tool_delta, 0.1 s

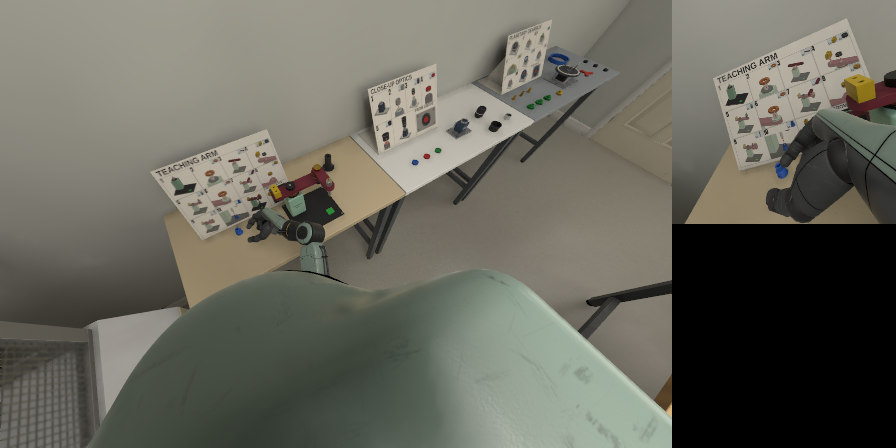R -306 714 377, -81 54 -23, -27 1 96, 20, tips 19 29 149, 20 83 150, 8 52 90, -13 49 79. Base. Head -34 60. Camera 830, 0 87 50, 100 0 0

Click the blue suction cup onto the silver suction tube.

R494541530505501497500t500500500i500500500m500500500r500500500 B500500500 E501500
